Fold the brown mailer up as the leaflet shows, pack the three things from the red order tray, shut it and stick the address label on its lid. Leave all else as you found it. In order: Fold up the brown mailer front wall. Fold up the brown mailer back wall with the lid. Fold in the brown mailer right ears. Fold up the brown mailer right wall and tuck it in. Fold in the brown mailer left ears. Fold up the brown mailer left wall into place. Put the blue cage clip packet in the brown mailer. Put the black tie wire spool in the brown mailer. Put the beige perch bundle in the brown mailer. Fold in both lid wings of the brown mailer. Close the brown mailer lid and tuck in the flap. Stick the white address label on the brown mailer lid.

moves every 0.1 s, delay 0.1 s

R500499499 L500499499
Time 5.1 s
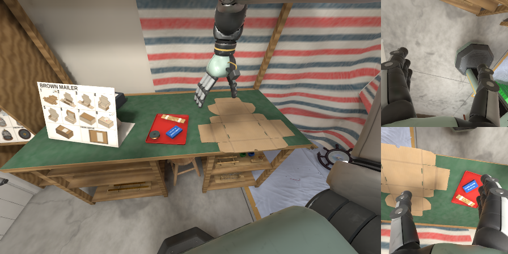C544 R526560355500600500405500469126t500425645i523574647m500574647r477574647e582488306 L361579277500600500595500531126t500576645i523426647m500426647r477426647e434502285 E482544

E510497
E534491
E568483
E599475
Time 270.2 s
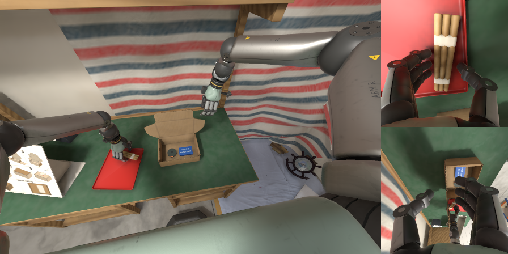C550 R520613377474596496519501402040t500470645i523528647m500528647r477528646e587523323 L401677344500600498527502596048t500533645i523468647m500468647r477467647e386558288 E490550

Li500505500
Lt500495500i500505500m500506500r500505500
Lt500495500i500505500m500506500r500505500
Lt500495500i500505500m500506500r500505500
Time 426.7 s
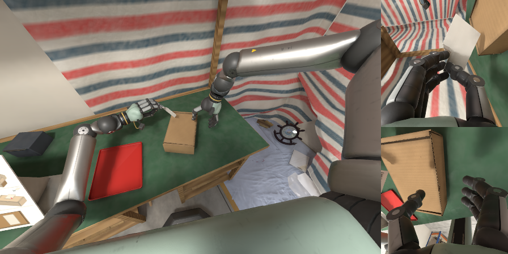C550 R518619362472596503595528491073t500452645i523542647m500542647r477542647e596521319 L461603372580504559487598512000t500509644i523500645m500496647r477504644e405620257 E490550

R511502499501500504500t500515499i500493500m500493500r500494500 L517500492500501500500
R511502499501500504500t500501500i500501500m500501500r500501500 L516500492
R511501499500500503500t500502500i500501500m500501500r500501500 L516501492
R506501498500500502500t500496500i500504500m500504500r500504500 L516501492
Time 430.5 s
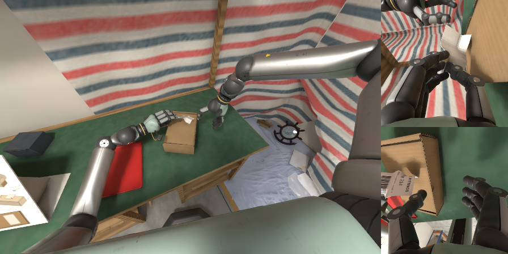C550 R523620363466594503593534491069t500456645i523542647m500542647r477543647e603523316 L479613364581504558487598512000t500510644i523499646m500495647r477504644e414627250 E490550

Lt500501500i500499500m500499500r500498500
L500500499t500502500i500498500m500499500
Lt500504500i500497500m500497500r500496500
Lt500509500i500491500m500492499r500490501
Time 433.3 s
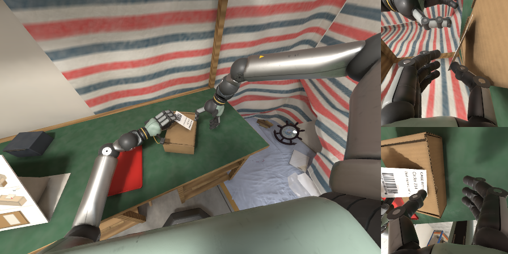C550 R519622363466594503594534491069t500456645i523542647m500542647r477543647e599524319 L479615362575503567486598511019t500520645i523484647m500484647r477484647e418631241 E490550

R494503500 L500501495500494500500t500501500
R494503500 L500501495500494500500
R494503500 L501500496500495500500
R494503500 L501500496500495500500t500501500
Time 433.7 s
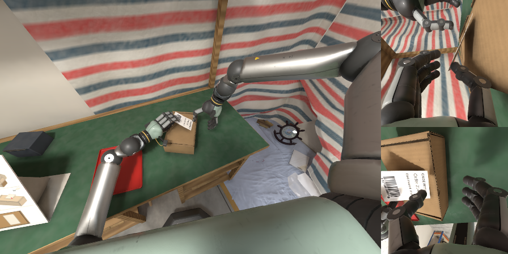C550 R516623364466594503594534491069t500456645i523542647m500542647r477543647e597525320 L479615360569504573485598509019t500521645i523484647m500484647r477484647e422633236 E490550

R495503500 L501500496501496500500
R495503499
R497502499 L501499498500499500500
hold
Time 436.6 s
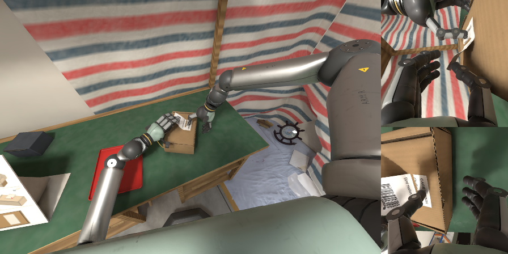C550 R510632364465594503593535491070t500454645i523542647m500542647r477543647e592531324 L479617359566504575485598509020t500522645i523484647m500484647r477484647e425634233 E490550

Rt500503501 L492499497
L491499497t500498499
Rt500505501 L491499497
L492499497t500497499
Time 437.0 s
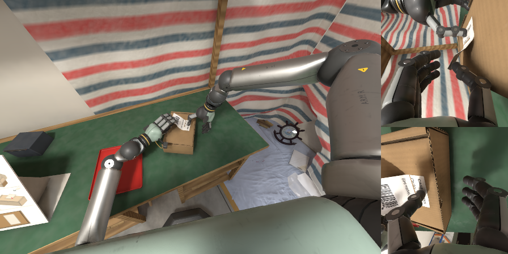C550 R510632364465594503593535491072t500453645i523542647m500542647r477543647e592531324 L477617359566504575484598509021t500523645i523484647m500484647r477484647e423633232 E490550

Rt500506500 L491498497
Rt500506500 L491498497
L491498497t500497498
Rt500506500 L491498497
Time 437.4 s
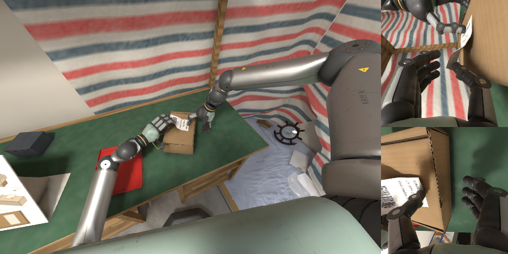C550 R510632365465593504593536491071t500454645i523542647m500542647r477543647e592531324 L473616358566504575484598509021t500523645i523484647m500484647r477484647e421633231 E490550

L491498497t500496498
Rt500505500
Lt500499500
hold
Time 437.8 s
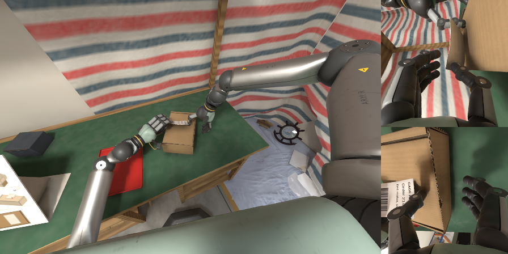C550 R510632365465594504593535491068t500456645i523542647m500542647r477543647e592531324 L471616357566504575485598509018t500519643i523484647m500484647r477484647e420633230 E490550

Lt500501501
hold
Rt500504499 Lt500501501
Lt500501501
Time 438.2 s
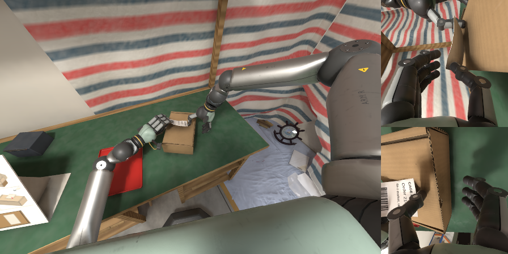C550 R510632365465594504593535491068t500456645i523542647m500542647r477543647e592531324 L471616357566504575485598509018t500520644i523484647m500484647r477484647e420633230 E490550

Lt500501501
hold
Rt500503500
Lt500501500
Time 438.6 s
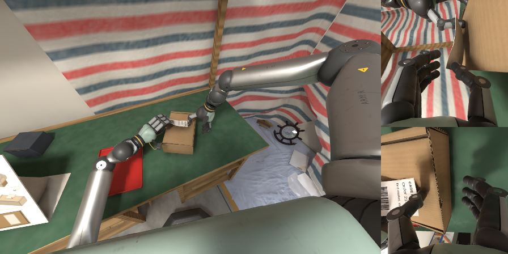C550 R510633364465594503593535491069t500456644i523542647m500542647r477543647e592531324 L471616357566504575485598509020t500521645i523484647m500484647r477484647e420633230 E490550

hold
R501500498t500503501
R501497498500501499500
R501494498
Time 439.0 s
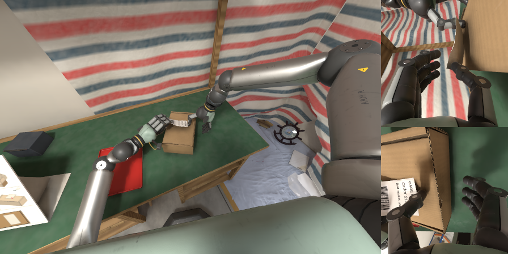C550 R510632364465594504593535491069t500456645i523542647m500542647r477543647e592530324 L471616357566504575485598509020t500522645i523484647m500484647r477484647e420633230 E490550

R501491498
R502489498t500499500 L500498499
R504488498t500498500 L499498499
R505488498t500497500 L500497500t500499500
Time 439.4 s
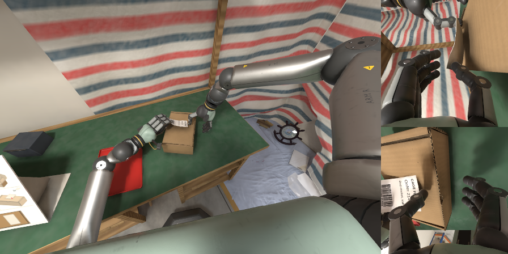C550 R511629364466594504593534490067t500458645i523542647m500542647r477543647e593528323 L471616357566504575485598509020t500522645i523484647m500484647r477484647e419632230 E490550

R505490498 L502497500
R505492498 L504497499
R505493498 L506497499
R504495498 L507497499
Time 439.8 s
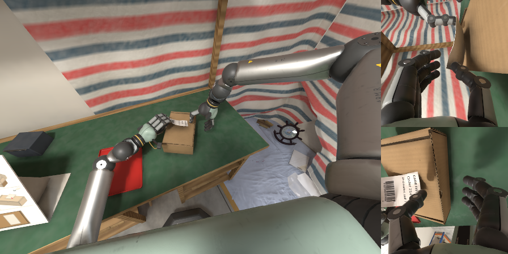C550 R513625363466594504593534490069t500456645i523542647m500542647r477543647e596526321 L472615357566504575484598509020t500521645i523484647m500484647r477484647e420633231 E490550

R503497498 L507498500t500500499
L506499500
L507500500
L507501500
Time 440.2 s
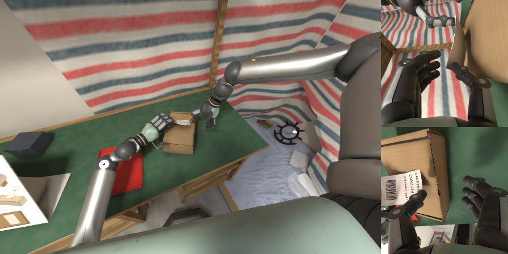C550 R514624363466594504593534490069t500456645i523542647m500542647r477543647e596526321 L475615358566504575484598509019t500521644i523484647m500484647r477484647e422633231 E490550

L506502500
R500499499 L505502500
L505502501t500501501
R500499499500501500500 L504501501
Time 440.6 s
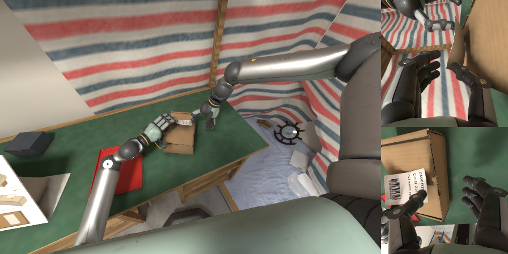C550 R514624363466594504593534490069t500456645i523542647m500542647r477543647e596526321 L477616358566504575484598509019t500521644i523484647m500484647r477484647e423633232 E490550

L503501501
R500499499500500500500
hold
L500499499t500499500
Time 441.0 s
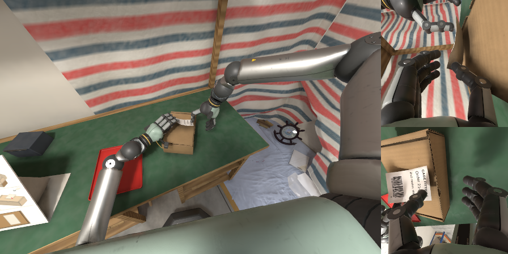C550 R514624363466594504593534490069t500456645i523542647m500542647r477543647e597526321 L479616359566504575484598509021t500522645i523484647m500484647r477484647e424634232 E490550

hold
hold
L500498499501501501500
L500498498503502502500
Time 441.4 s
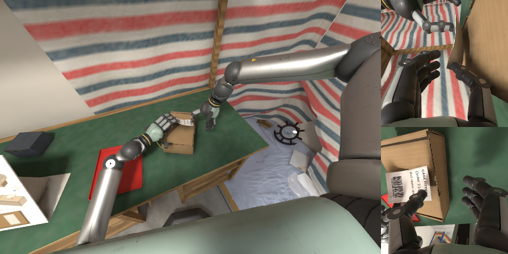C550 R514624363466594504593534490069t500456645i523542647m500542647r477543647e597526321 L479616359566504575484598509020t500521645i523484647m500484647r477484647e424633232 E490550

R499499499 L499497498505503503500
L499497498507504504500
R498499499 L499497499508505505500
R497500499 L499498499508506506500
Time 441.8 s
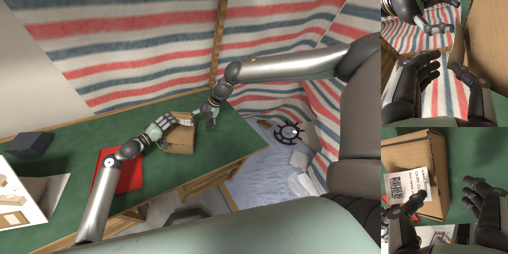C550 R514624363466594504593534490069t500456645i523542647m500542647r477543647e596526321 L479615358569501572480596518020t500521645i523484647m500484647r477484647e420632234 E490550

R497501499 L499498498509506507500
R497501499 L499498498509506507500
R497502500 L499500499509506506500
R496502500 L499500499509506506500
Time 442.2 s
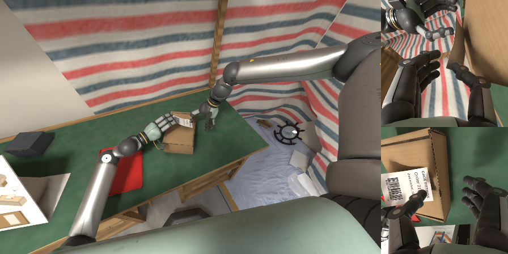C550 R513625363466594504593534490069t500456645i523542647m500542647r477543647e595527322 L479615358576500566473591532020t500521645i523484647m500484647r477484647e415630238 E490550

R495502500 L499501499507506505500
R495502500 L499500499506505505500
R496502500 L499501499505504504500
R497501499 L500500499505503503500
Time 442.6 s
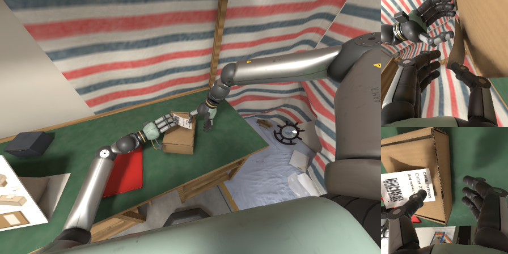C550 R511626363466594504593534490069t500456645i523542647m500542647r477543647e593527322 L478615358580499559469584544020t500521645i523484647m500484647r477484647e411628242 E490550

R498500499
hold
Lt500500499
hold
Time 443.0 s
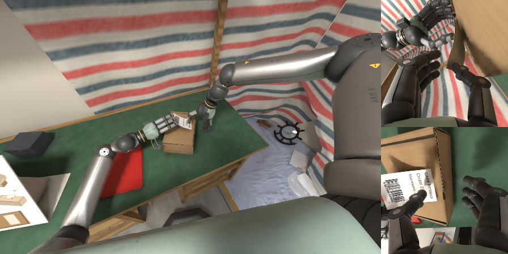C550 R510627363466594504593534490069t500456645i523542647m500542647r477543647e593528323 L478616358582499558468582547020t500521645i523484647m500484647r477484647e410627242 E490550

hold
R498501499
R495503499 L500500499500500501500t500501500
R494504500 L500500499499500502500
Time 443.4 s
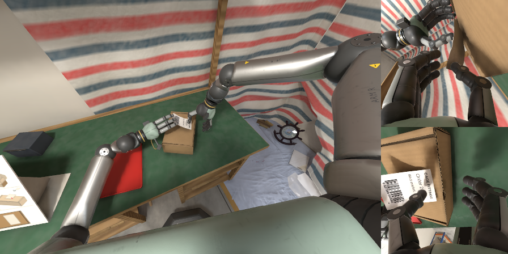C550 R510627363466594504593534490069t500456645i523542647m500542647r477543647e592528323 L478616358582499558468582547020t500521644i523484647m500484647r477484647e410627242 E490550

R495504500 L500500500499500503500t500501501
R496504499 L501500500498500503500
R497504499 L502501500497499504500t500500501
R498504500 L501501500497499504500
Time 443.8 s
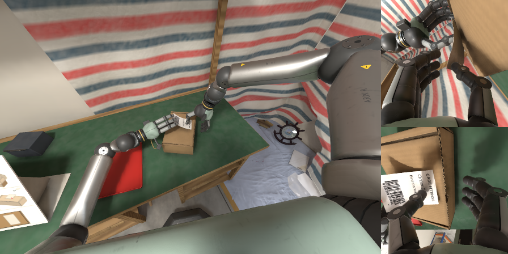C550 R508629364466594504593534490069t500456645i523542647m500542647r477543647e590529324 L479616358581504558464582544021t500522645i523484647m500484647r477484647e409627243 E490550

R499505500 L501502500497499505500
R499505499 L501502500497500505500t500499500
R499505499 L501501500498500503500
R499504499 L500499500499500502500
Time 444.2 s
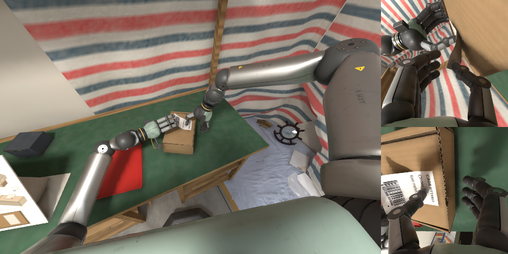C550 R507632364466594504593534490069t500456645i523542647m500542647r477543647e589531325 L479618358580512558458581541020t500522645i523484647m500484647r477484647e408625245 E490550

R500504499 L500499500
R500503499
R500504499
hold
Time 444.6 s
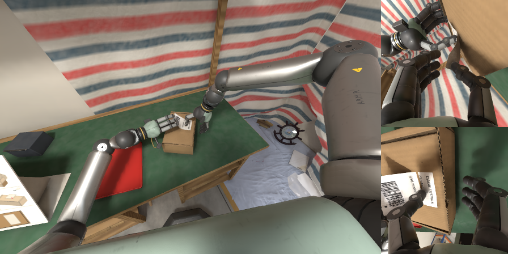C550 R507632364465594504593535490070t500455645i523542647m500542647r477543647e590531325 L479618359580513558457581540020t500521645i523484647m500484647r477484647e407625246 E490550

Rt500501500
hold
Lt500500499
L500499499499500501500t500503499i500497500m500497500r500496500
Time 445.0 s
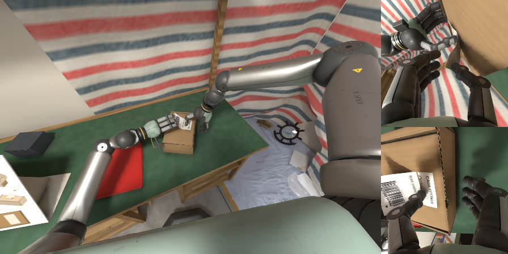C550 R506632364465593504593536490070t500455645i523542647m500542647r477543647e590532325 L479618359580513558457581540020t500521645i523484647m500484647r477484647e407625246 E490550

L501498499499500502500t500508499i500493500m500493500r500493500
L503497498498500504500t500513500i500490500m500490500r500490500
L503496498497501505500t500515500i500490500m500490500r500491500
L503496499497502506500t500513500
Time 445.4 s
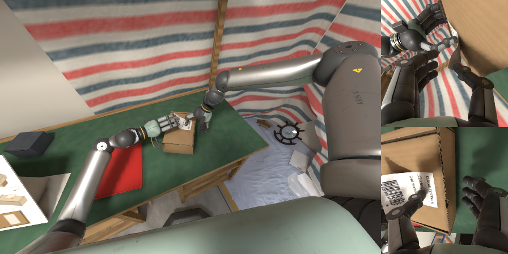C550 R506632364465593504593536490070t500455645i523542647m500542647r477543647e590532325 L479617359580517558455580538031t500527644i523478647m500478647r477479647e407625247 E490550

Rt500502500 L502498499496502507500i500497500m500497500
L501498500496501508500r500498500
L501499500495501509500
Rt500502501 L500501500495502509500t500499500
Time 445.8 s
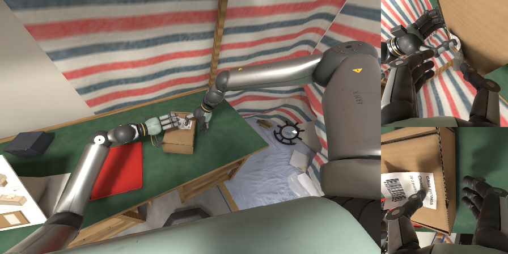C550 R506632364465593504593536490070t500455644i523542647m500542647r477543647e590532325 L481617358578530554446577534049t500539644i523472647m500472647r477472647e403620254 E490550

L500501501495502509500t500497500
L501501500495502509500t500494501e499489521
L501500501495502510500t500493501
L501501501495502510500t500494500
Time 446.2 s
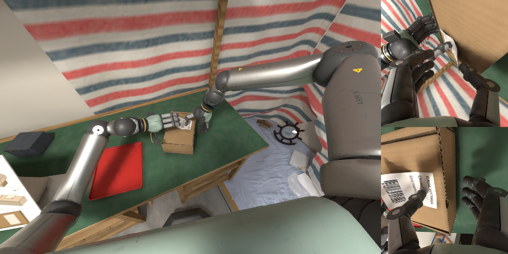C550 R506632364465593504593536490070t500455645i523542647m500542647r477543647e590532325 L481618359575545549437572530046t500536645i523472647m500472647r477472647e402615262 E490550

Rt500503501 L500501501495502509500t500495500e494480523
L501502500495502509500e490477523
L501502501495502509500e492477522
Rt500503500 L500502501495501508500
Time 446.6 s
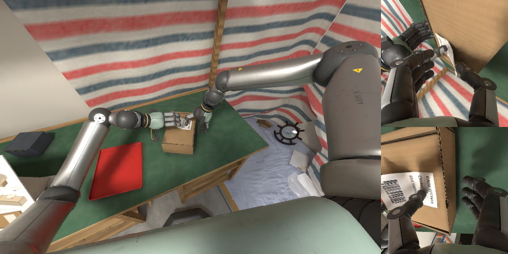C550 R506632364464593504593536490069t500455645i523542647m500542647r477543647e590531325 L481619359569558543428564527041t500531645i523472647m500472647r477472647e398606271 E490550

L500501500496501507500t500499500e498481518
L500501500496501507500
L500501500497501506500e498482515
L501501500497501505500
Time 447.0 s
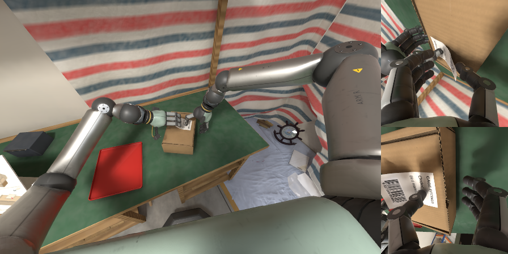C550 R506632364464593504593536490069t500455645i523542647m500542647r477543647e590532325 L481620360563568539422558524040t500530645i523472647m500472647r477472647e397599278 E490550

hold
hold
hold
L498500499e495495501
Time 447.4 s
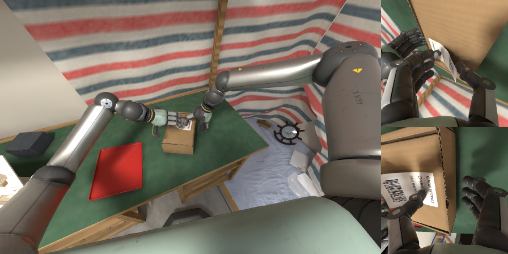C550 R506633364464593504593536490069t500455645i523542647m500542647r477543647e590532325 L481621360561571537421556524040t500530645i523472647m500472647r477472647e397598279 E490550

L497501499
L495501499e492493499
L495500498
L494500498e491493498
